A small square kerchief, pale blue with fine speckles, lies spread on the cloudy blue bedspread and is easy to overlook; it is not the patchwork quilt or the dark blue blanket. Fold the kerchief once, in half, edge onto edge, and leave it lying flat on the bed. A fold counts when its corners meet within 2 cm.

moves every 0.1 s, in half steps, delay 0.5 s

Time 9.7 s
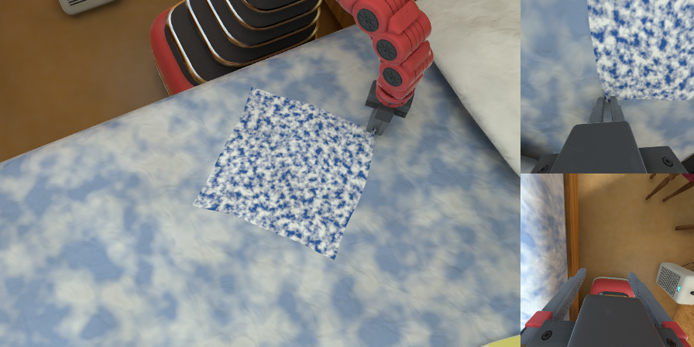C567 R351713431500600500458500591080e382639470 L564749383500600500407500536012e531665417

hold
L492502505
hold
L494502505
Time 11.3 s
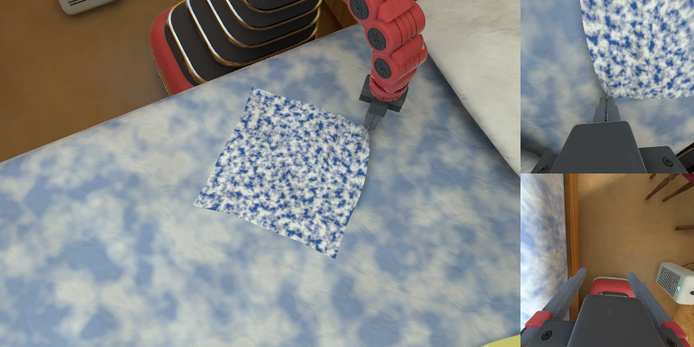C567 R351713431500600500458500591080e381639470 L560745385501600500407501536003e532665424

L494478505
Re500498498 L489456507e513494529
L477432512
L462416520
L443408528
L422406538
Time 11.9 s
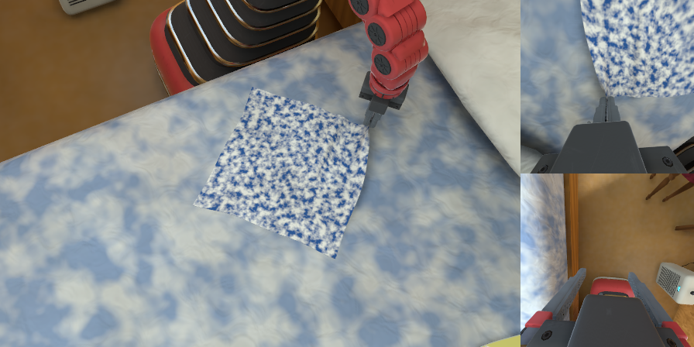C567 R351713431500600500458500591080e381639470 L560744385500600500407500536003e532664424

L401416549500502504500
L387430556
L376452559
L372476562502502504500e479498552
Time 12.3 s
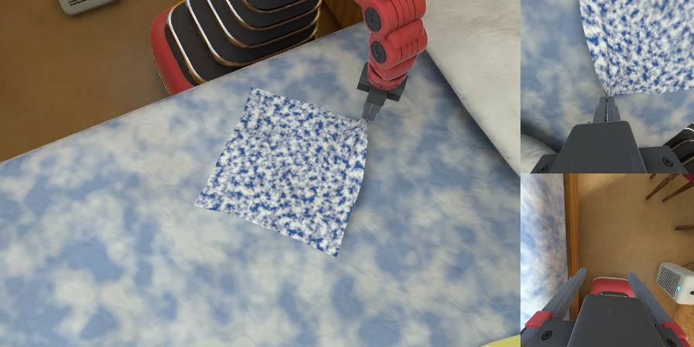C567 R351713431500600500458500591080e381639470 L557734386501600500407501536003e535661432

L374512560
L380544559
L387572554
L393586550
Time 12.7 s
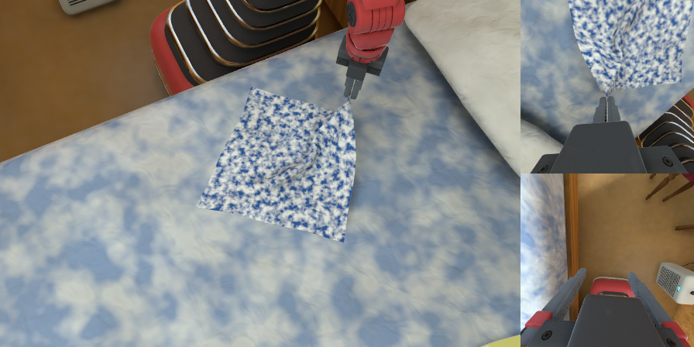C567 R351713431500600500458500591080e382639470 L542722392502600499407502536003e536657443

L400588545500502504500
L410584540
L423574536
L435564531
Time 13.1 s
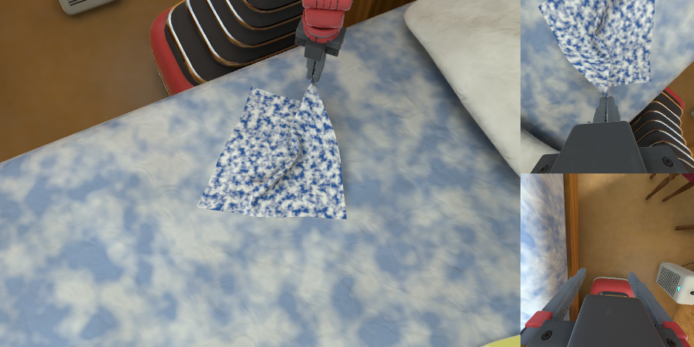C567 R351713431500600500458500591080e382639470 L524724400502600499407502537003e530661450

L450548525
L462538520
L475522511
hold
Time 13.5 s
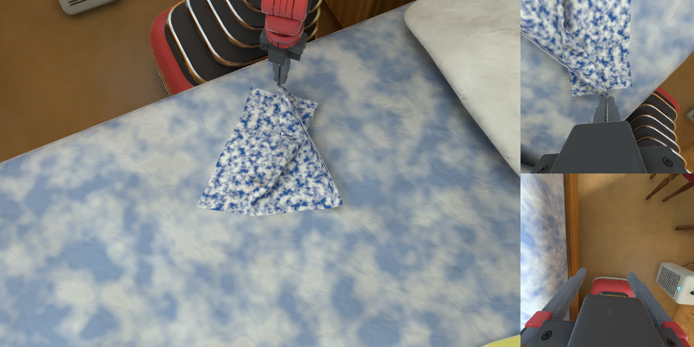C567 R351713431500600500458500591080e382639470 L509737407501600500407501538003e522668454

hold
hold
hold
L500498504500500500522
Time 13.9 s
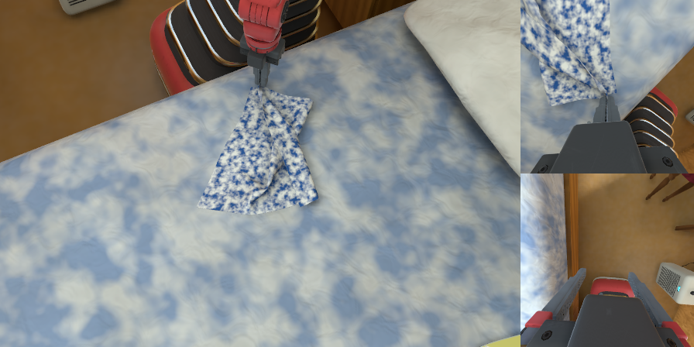C567 R351713431500600500458500591080e382639470 L502745410500600500407500538003e519672457

hold
hold
hold
hold
hold
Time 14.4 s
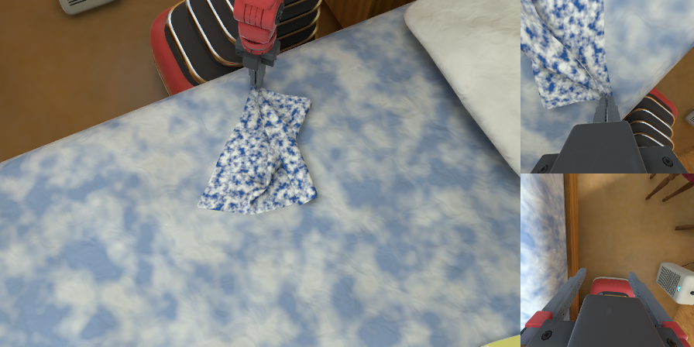C567 R351713431500600500458500591080e382639470 L500746411500600500407500538003e518672457

L502494500
L505480493500498500500
L514462480500492500500
L529448455500482500500e515482456
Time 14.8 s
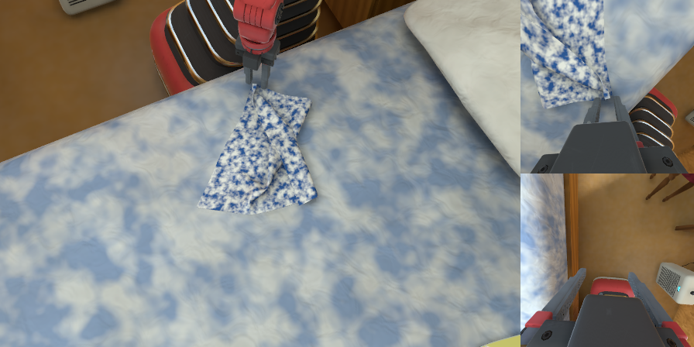C567 R351713431500600500458500591080e382639470 L500746411500600500407500538025e518672457

L547444427500472502500e529470433
L562450403500466500500e532466408
L571460388500464500536e527470397
L577470375500464500500e516476388
L577480371498466500500
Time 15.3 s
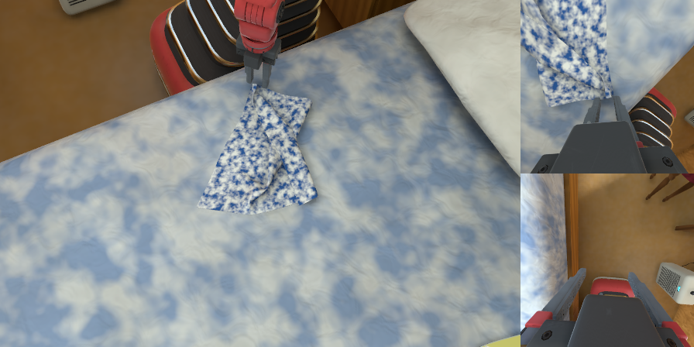C567 R351713431500600500458500591080e382639470 L502742409500600500406500535025e519671455

L581490369498468498500
L581498369498470496500
L581506373498472496500
Re498496496 L579510375498474496500e455488362
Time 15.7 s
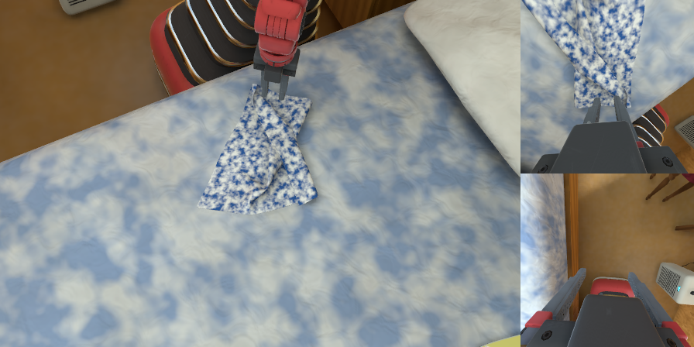C567 R351713431500600500458500591080e382639470 L512736393499600501402499518036e524667441

L573516388498478496500e453486362
L563522397500482496500e453480358
L553522414
L543520431
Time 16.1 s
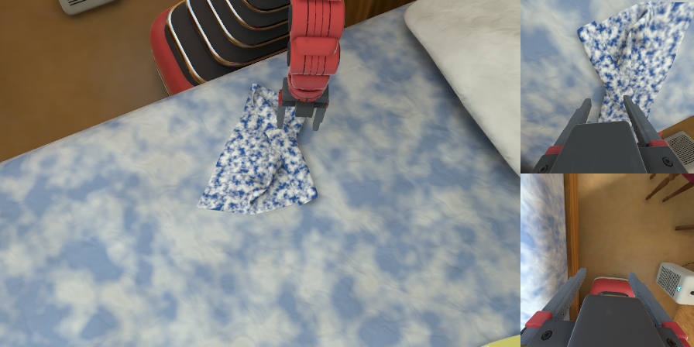C567 R351713431500600500458500591080e382639470 L524736373498600500400498502061e522665422

L529510453
L517504474
hold
hold
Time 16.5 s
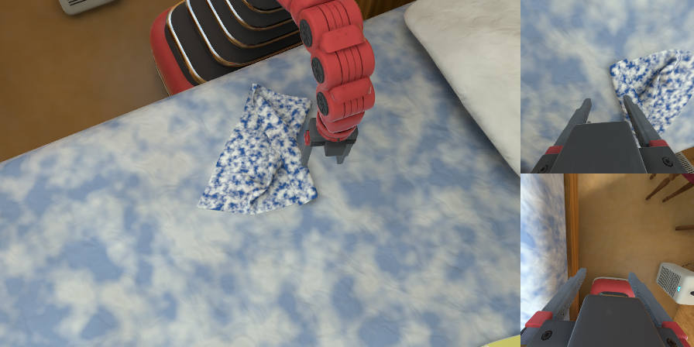C567 R351713431500600500458500591080e382639470 L534739356497600500401497490061e516661401

L502498502
hold
L500498502500500500468
L498496500498494500500
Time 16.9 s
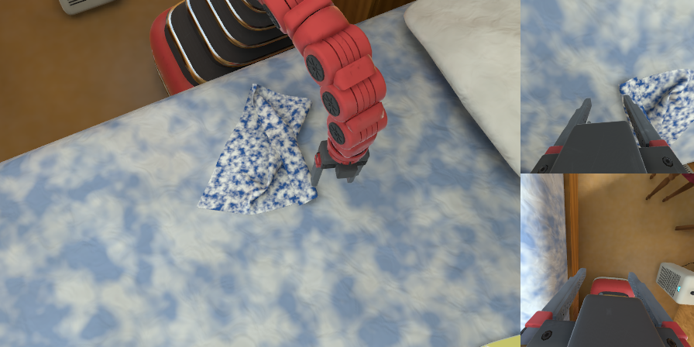C567 R351713431500600500458500591080e382639470 L537741350499600500401499490061e514655390

L494496499498486498500
L489494495496476496500
L483494494496466496500
L479494490493458495500
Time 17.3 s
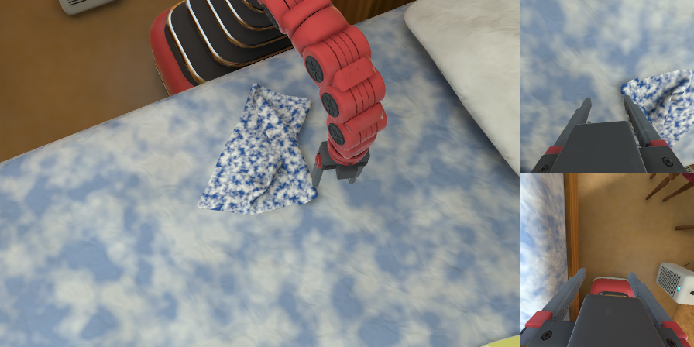C567 R351713431500600500458500591080e382639470 L538741350500600500400500490061e513655390

L479494488491454495500
L476494486491452495500
L477494488491450495500
L475496491493448495500
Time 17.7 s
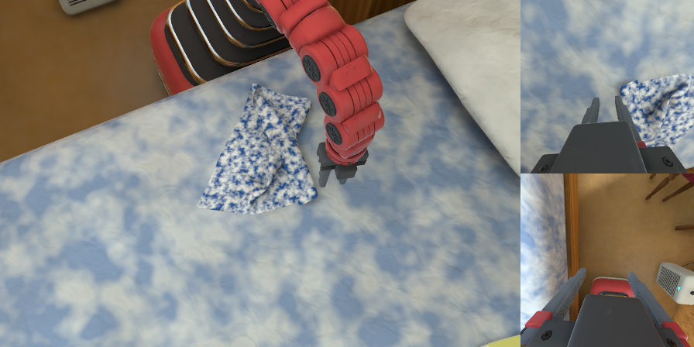C567 R351713431500600500458500591080e382639470 L536741349501600499402500481029e511655390

L475496489493448493500
L475498493493448495500
L474496487491450495500
L475500491493450495500
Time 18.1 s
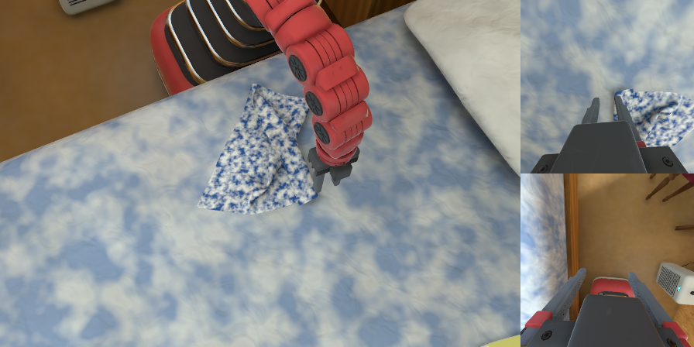C567 R351713431500600500458500591080e382639470 L533740348504600496409502458029e506652389

L477500490493450493500
L477502490493452495500
L479502492493454495500
L483502492493460495500
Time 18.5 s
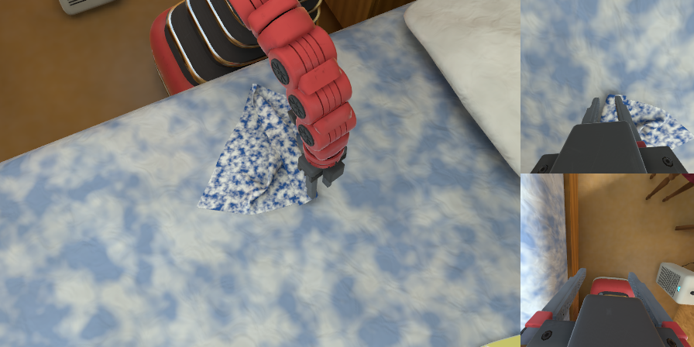C567 R351713431500600500458500591080e382639470 L529740345508599493424502435029e499648386

L485500494494468497500
L490500497496478496500
L494498499
hold
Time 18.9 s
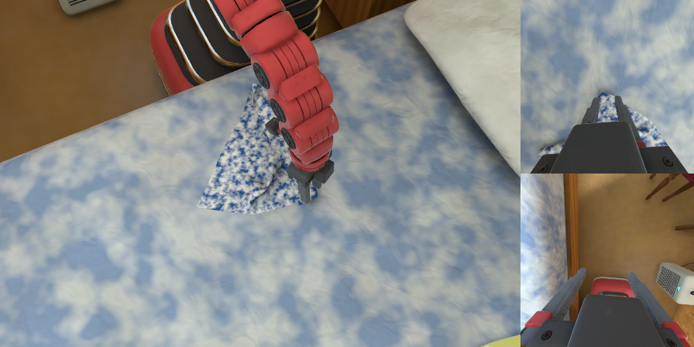C567 R351713431500600500458500591080e382639470 L526741344513599493443501418029e494646384

hold
hold
hold
L500498502
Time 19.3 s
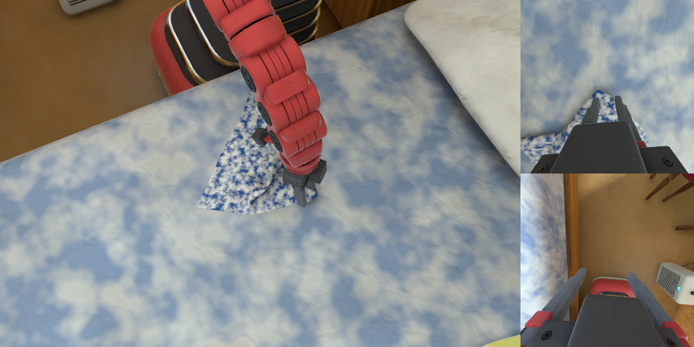C567 R351713431500600500458500591080e382639470 L524742343516598492455500411029e491647384

L500502500500502502500
L500506498500504502500
L500510496500506502500
L498512496498506500500
L498512496498506500500
L498514498498506500500
L498514498
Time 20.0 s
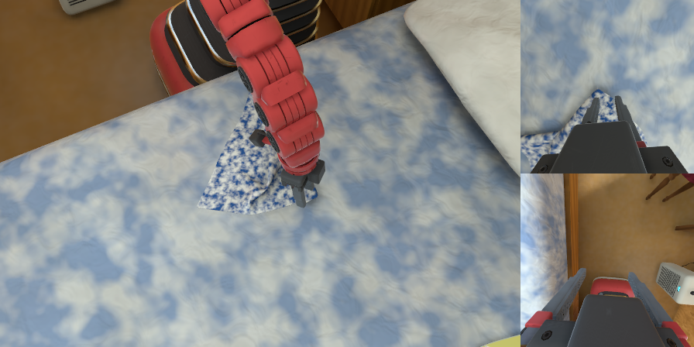C567 R351713431500600500458500591080e382639470 L524742343516598492456500410029e491647384

L500514500
L500514502
L500514504
L500514504
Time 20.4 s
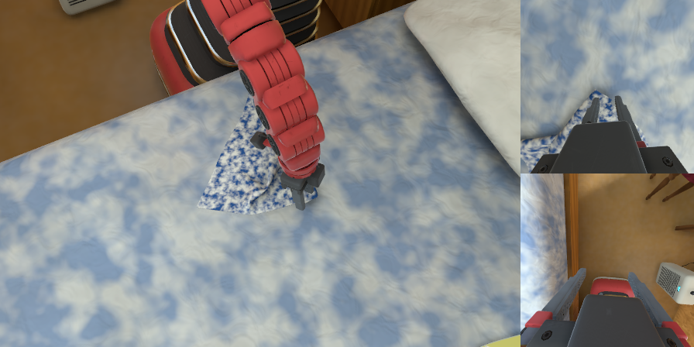C567 R351713431500600500458500591080e382639470 L523744342515598492453500412029e492650384

L500514504
L500514502
L500512502
L500512502
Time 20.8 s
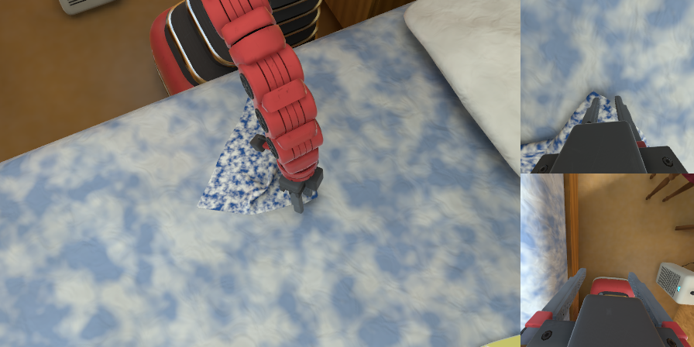C567 R351713431500600500458500591080e382639470 L523746341515598491451500413029e492652384

L500496502
hold
hold
hold
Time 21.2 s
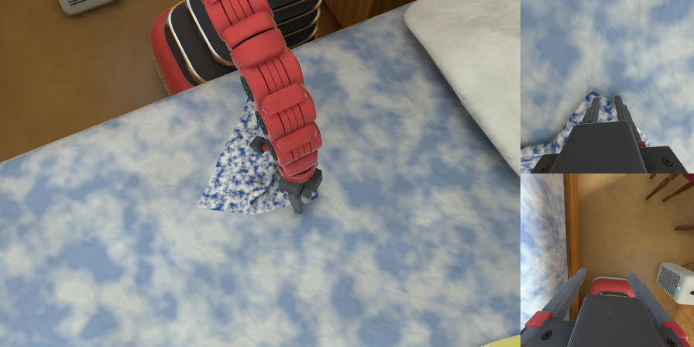C567 R351713431500600500458500591080e382639470 L523749342515598491451500413029e493654385

hold
hold
L502498498
L500500496
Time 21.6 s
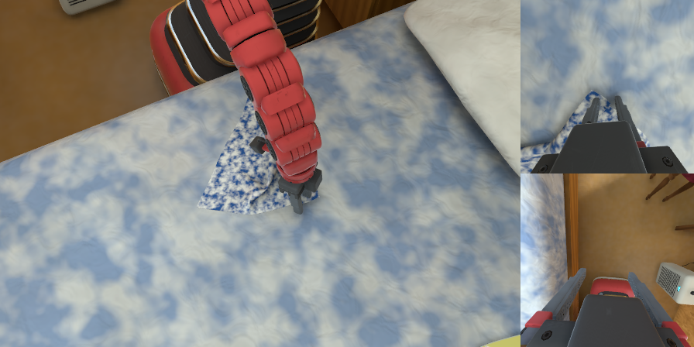C567 R351713431500600500458500591080e382639470 L523749342515598491451500413029e493654385

L497500494
L495500490
L492500485
L490500483
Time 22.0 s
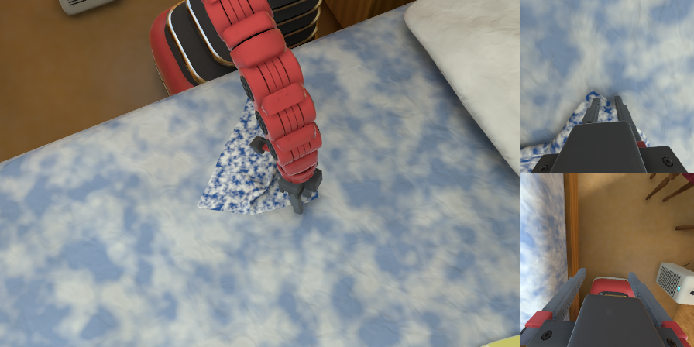C567 R351713431500600500458500591080e382639470 L523749342515598491451500413029e493654385

L490500483
L490500485
L493500487
hold
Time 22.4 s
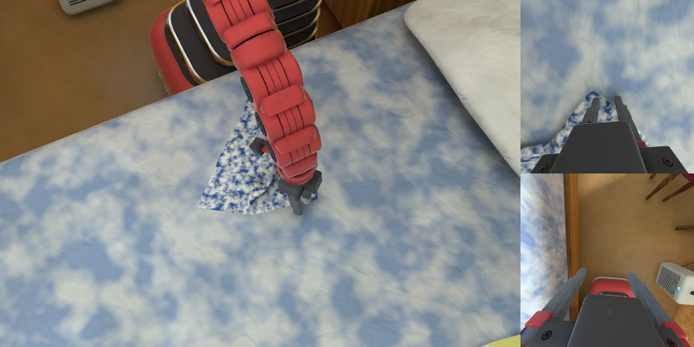C567 R351713431500600500458500591080e382639470 L523749340515598492451500413029e493655385

hold
hold
hold
hold
